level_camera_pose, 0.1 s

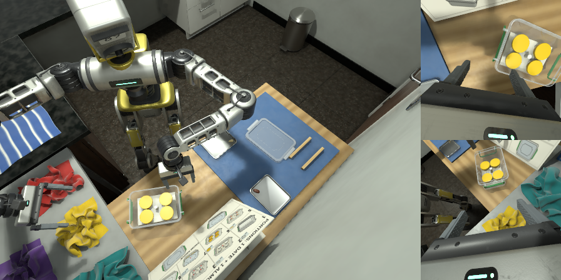R -484 763 144, 70 71 12, 16 0 -99, 110. L -121 836 246, 6 97 -24, -97 0 -25, 88. Base. Camera 960, -1 89 45, 100 1 0
R379691286570571512516500401110 L470709312506597476403500475088 B500500500

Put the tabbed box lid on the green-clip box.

R379690286570571511516500401110 L481709318506598481405500469088
